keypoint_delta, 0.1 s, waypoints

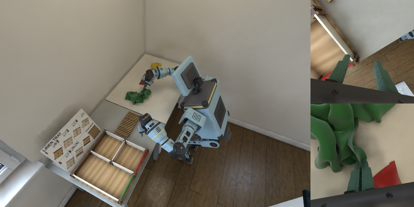R -61 1324 1353, -23 97 11, -86 -26 43, 2. L -30 1202 679, 0 100 0, 95 0 31, 50. Base. Camera 2191, 3 77 64, 100 -4 0

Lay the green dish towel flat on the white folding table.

R506461493496499502504502498 L500501500 B500500500
